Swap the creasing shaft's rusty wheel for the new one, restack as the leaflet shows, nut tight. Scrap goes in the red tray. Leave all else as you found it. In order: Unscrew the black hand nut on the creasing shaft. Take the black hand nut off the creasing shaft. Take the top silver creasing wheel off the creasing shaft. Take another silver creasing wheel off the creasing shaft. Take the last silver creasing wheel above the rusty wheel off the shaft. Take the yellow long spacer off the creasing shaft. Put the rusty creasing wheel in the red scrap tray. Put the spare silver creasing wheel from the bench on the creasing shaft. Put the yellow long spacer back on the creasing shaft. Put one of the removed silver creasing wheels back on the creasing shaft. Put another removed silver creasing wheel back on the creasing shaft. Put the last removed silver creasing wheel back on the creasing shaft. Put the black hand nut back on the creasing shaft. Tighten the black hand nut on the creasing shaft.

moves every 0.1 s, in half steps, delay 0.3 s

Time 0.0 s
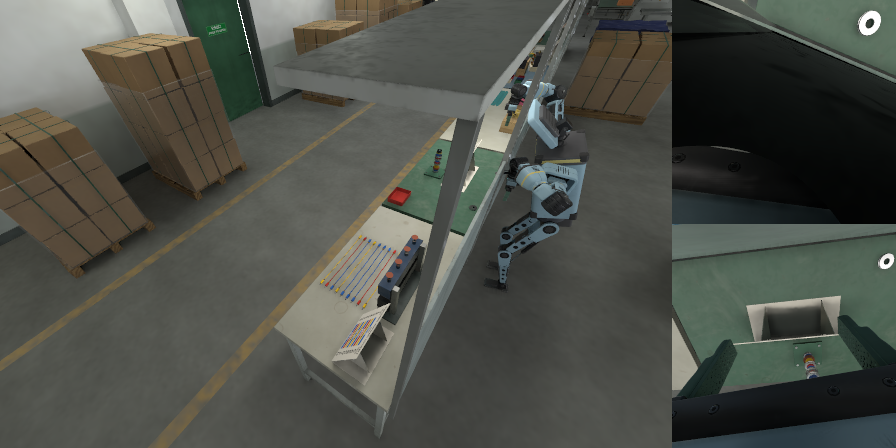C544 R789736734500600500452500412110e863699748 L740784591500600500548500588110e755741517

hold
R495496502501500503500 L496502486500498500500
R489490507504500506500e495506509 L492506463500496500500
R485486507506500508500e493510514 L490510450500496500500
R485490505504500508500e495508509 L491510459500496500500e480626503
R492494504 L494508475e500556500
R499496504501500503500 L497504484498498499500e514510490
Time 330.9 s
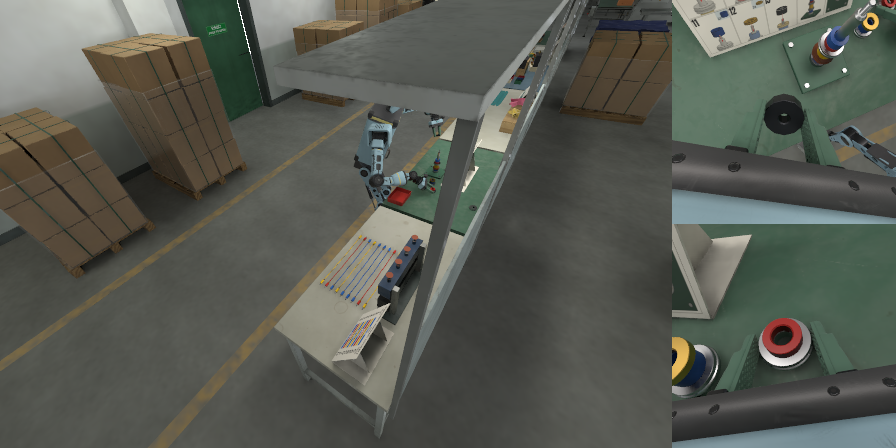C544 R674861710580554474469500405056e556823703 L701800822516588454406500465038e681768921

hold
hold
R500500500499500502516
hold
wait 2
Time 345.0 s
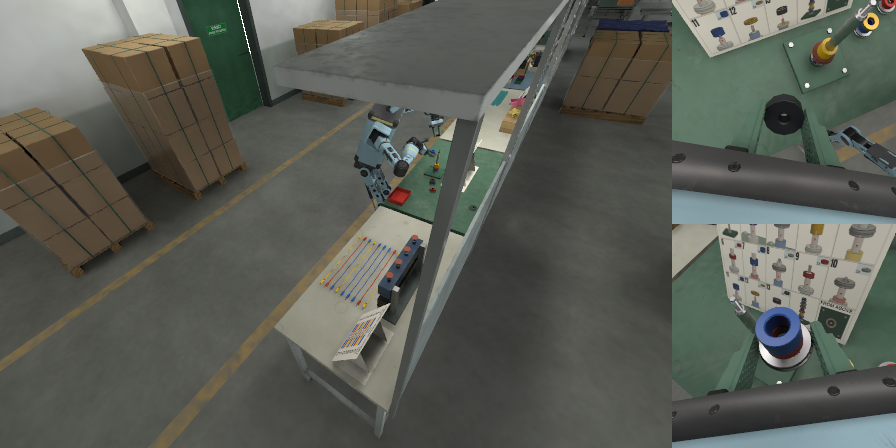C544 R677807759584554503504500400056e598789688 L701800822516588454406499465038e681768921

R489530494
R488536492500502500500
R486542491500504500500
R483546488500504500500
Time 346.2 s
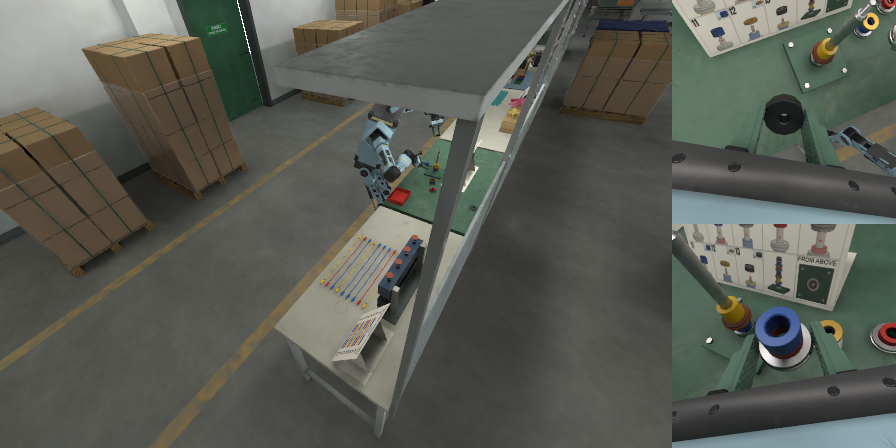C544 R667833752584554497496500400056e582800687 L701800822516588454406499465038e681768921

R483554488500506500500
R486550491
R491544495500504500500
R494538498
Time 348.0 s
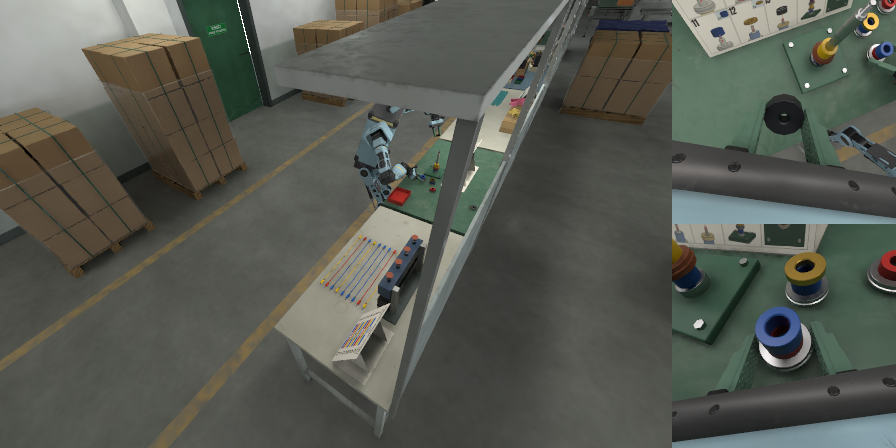C544 R662859747583554491489500401056e575808691 L701800822516588455406499465038e681768921

R497504501
R498504499
R500504500
R500506500
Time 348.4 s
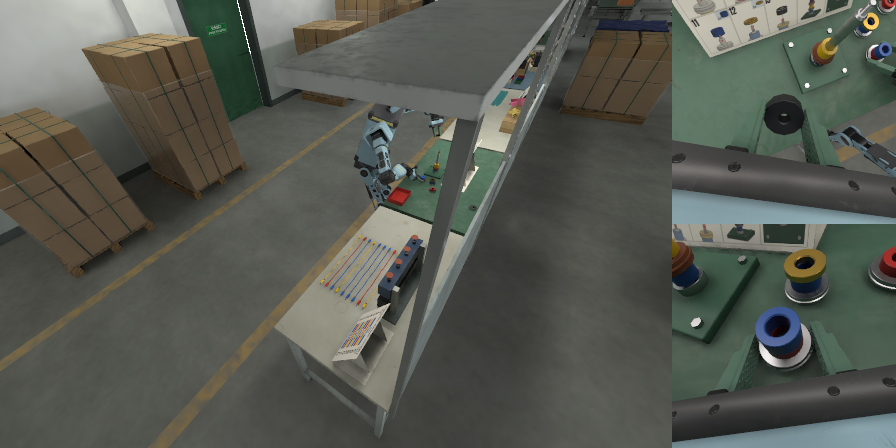C544 R662860747583554491489500401056e575808691 L701800822516588454406499465038e681768921

R500498500
hold
hold
hold
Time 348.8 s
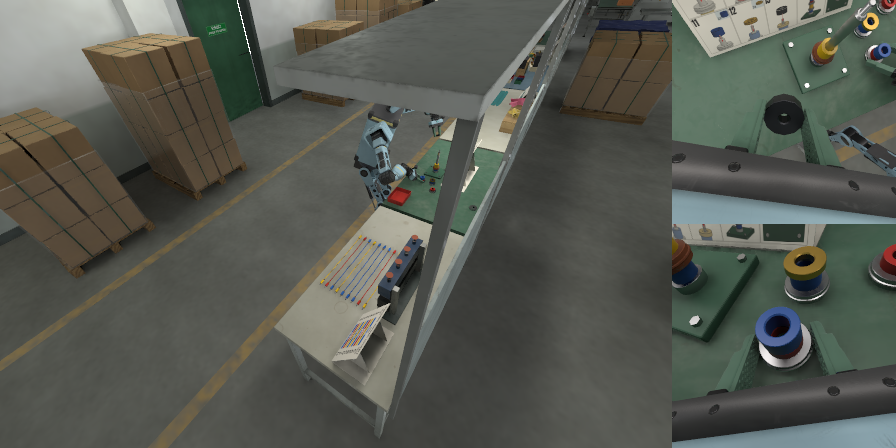C544 R662861747584554491489500401056e575808691 L701800822516587454406500465038e681768921

hold
hold
R500500500500500500516
hold
hold
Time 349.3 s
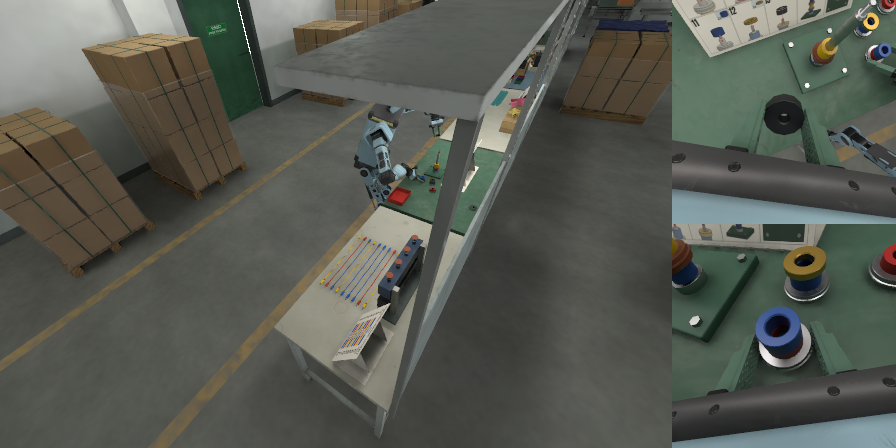C544 R662860747583554491489500401056e575808691 L701800822516588454406500465038e681768921

hold
hold
hold
hold
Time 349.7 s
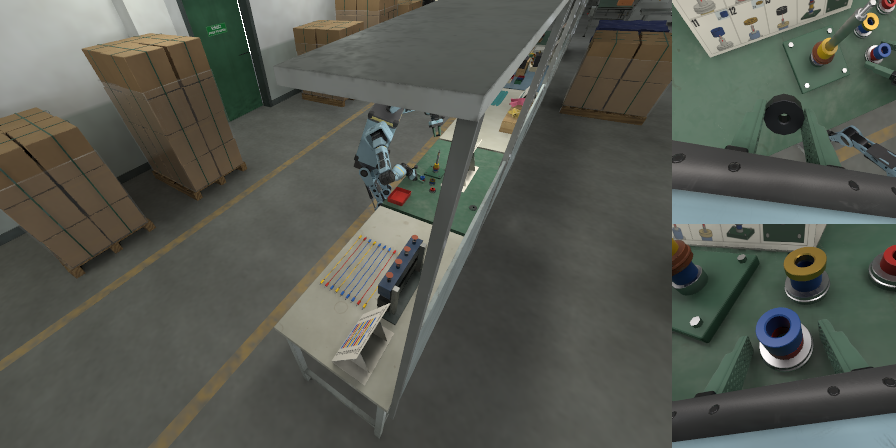C544 R662860747583554491489500401072e575808691 L701800822516588454406499465038e681768921

hold
R498496499
R496490499500502500505
R496480501
R494472500500500500503
R492464499
R491456501
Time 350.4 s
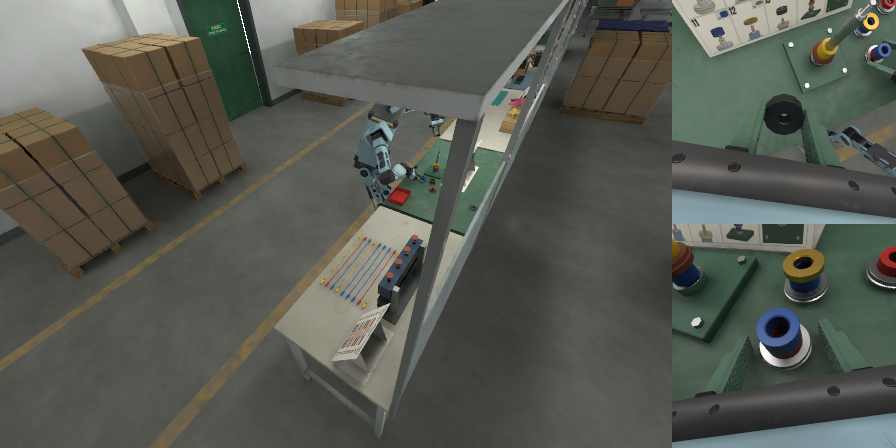C544 R661858747583554490488500401077e574808691 L701800822516588454406499465038e681768921

R488450504
R488448511
R501452526500496500500
R519462543500494500495
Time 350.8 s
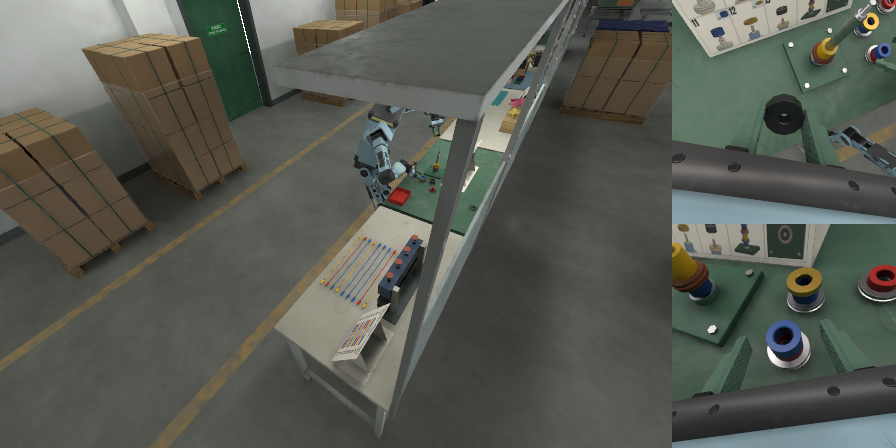C544 R659849748583554491489500401075e573804688 L701800822516588454406499465038e681768921

R537476558500490500500
R549490564500486500492
R558502565500484500500
R561508562500484500500
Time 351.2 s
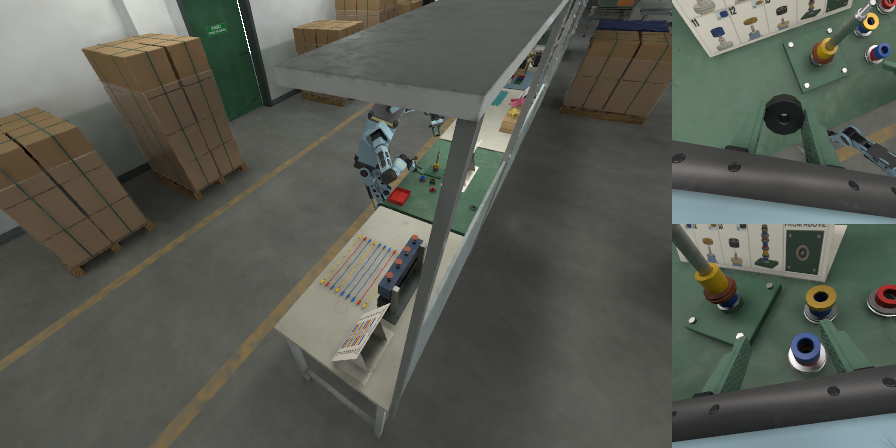C544 R662841756584555494493500400070e581807691 L701800822516588455406500465038e681768921

R560508553500486500500e561510530
R557508541500488500496e555504526
R553506529500492500500e543502522
R548506521e535502521
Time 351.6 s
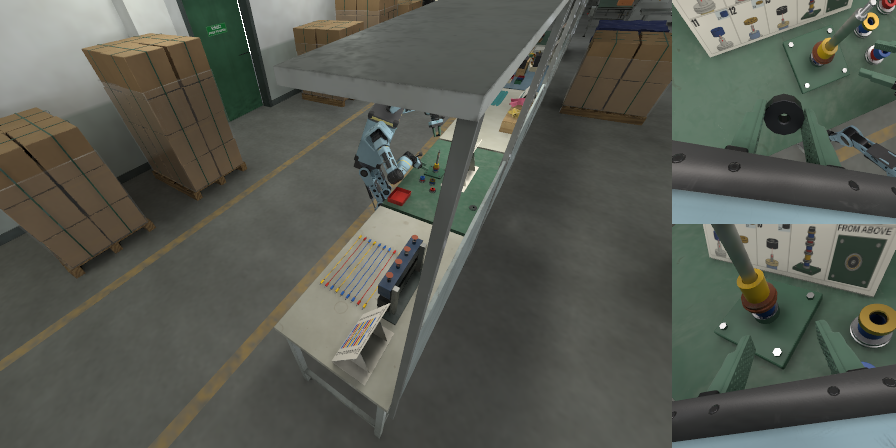C544 R675842769584555504504500400067e595811698 L701800822516588455406500465038e681768921

R542502513501498498500
R538500507501498498494
R535500504
R535500504
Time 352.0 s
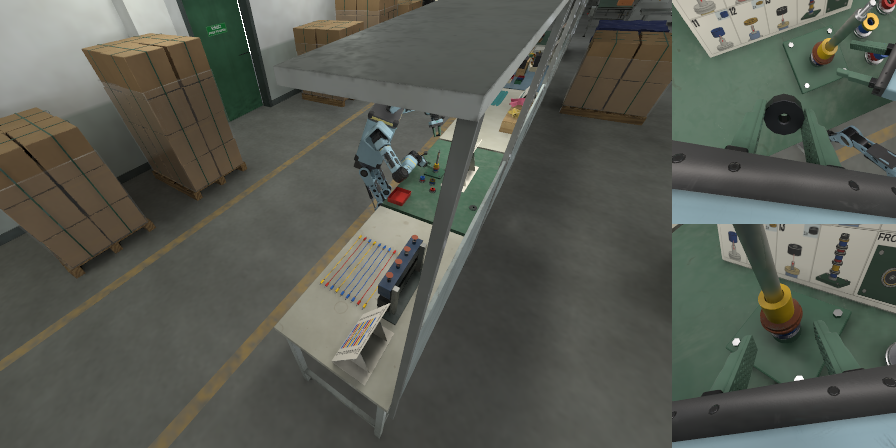C544 R686843774584554507508500400063e603811702 L701800822516588454406500465038e681768921

R533498503
R529498502500500500496
R521500501
R515502501
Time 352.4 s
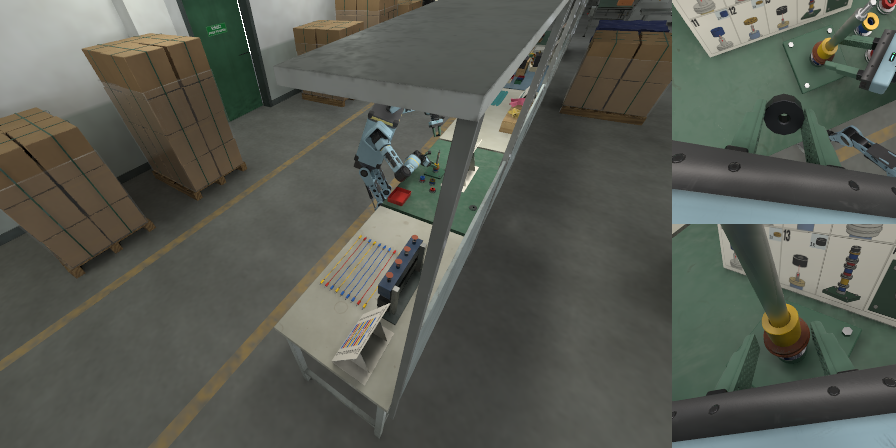C544 R693843775584554507509500400057e607811705 L701800822516588455406500465038e681768921

hold
hold
hold
R500500500500500500460
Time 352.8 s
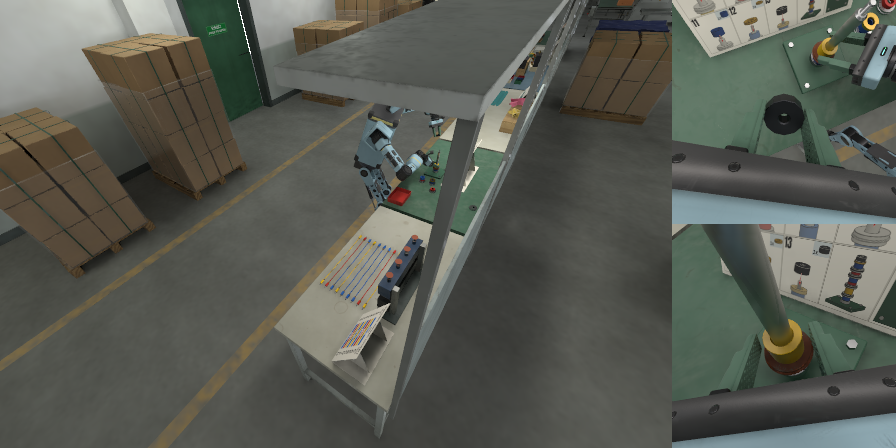C544 R697843775584554507509500400053e609810706 L701800822516588454406500465038e681768921

R500500500500500500460
R500500500500500500460
R500500500500500500463
hold
hold
